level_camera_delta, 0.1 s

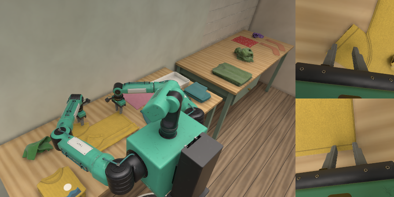R -150 1112 1229, 0 100 0, -70 1 71, 36. L -407 1111 1087, 0 100 0, 70 0 -71, 36. Base. Camera 1946, 4 62 78, 100 -6 0

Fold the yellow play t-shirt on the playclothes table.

R497509502500500500500 L497511503500500500500 B500500500
